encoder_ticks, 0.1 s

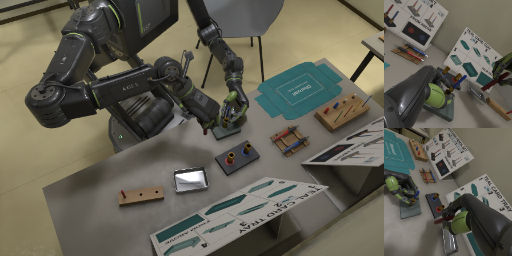R joints 97 62 -92 124 63 -66 53, 469 -200 909, 6 -1 -100, 96 26 6, 5, tips 15 34 124, 24 53 125, 5 55 125, -10 43 56, -22 42 51. L joints 18 14 -35 103 44 -36 58, 483 -78 809, 1 -95 -31, -100 0 0, 7, tips 15 -31 124, 15 -62 126, 7 -44 74, -10 -41 65, -22 -39 60. Torso joints 310. Base. Camera 714 -633 1640, -31 45 -84, 80 60 3
3157,2752,999,3461,2768,1296,2653,5,15,34,124,24,53,125,5,55,125,-10,43,56,-22,42,51,2253,2204,1654,3218,2544,1643,2707,7,15,-31,124,15,-62,126,7,-44,74,-10,-41,65,-22,-39,60,310,0,0,2048

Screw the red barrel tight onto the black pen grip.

3190,2713,1022,3448,2806,1245,2656,0,14,42,122,23,51,125,5,49,122,-10,43,56,-22,42,51,2253,2204,1654,3218,2544,1643,2707,7,15,-31,124,15,-62,125,7,-44,74,-10,-41,65,-22,-39,60,310,0,0,2048
